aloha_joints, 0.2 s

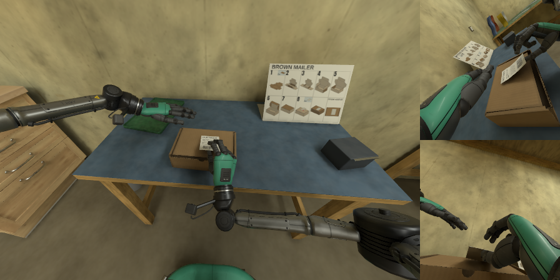R joints 51 31 -95 108 106 84 -52, 484 19 924, 92 34 -20, 29 -27 92, 21, tips 15 28 125, 24 63 125, 6 64 125, -10 40 66, -21 39 59. L joints 101 55 -106 82 -31 46 105, 579 173 932, 12 -31 -94, -30 89 -33, 30, tips 61 -99 77, 26 -139 102, 4 -150 105, -17 -140 103, -39 -116 92. Torso joints 233. Base. Head 3 36. Camera 147 4 1288, 72 4 -69, 5 -100 -1
[1.771, 0.967, -1.857, 1.433, -0.536, 0.797, 1.832, 0.31, 0.061, -0.099, 0.077, 0.026, -0.139, 0.102, 0.004, -0.150, 0.105, -0.017, -0.140, 0.103, -0.039, -0.116, 0.092, 0.883, 0.537, -1.652, 1.883, 1.847, 1.465, -0.900, 0.22, 0.015, 0.028, 0.125, 0.024, 0.063, 0.125, 0.006, 0.064, 0.125, -0.010, 0.040, 0.066, -0.021, 0.039, 0.059, 0.233, 0.000, 0.000, 0.000, 0.046, 0.627]

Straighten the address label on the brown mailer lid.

[1.770, 0.967, -1.857, 1.433, -0.536, 0.797, 1.832, 0.29, 0.057, -0.103, 0.075, 0.027, -0.141, 0.099, 0.004, -0.153, 0.103, -0.018, -0.145, 0.097, -0.040, -0.122, 0.086, 0.883, 0.536, -1.652, 1.883, 1.847, 1.465, -0.899, 0.21, 0.015, 0.029, 0.124, 0.024, 0.063, 0.125, 0.006, 0.064, 0.125, -0.010, 0.040, 0.066, -0.022, 0.040, 0.059, 0.233, 0.000, 0.000, 0.000, 0.047, 0.627]
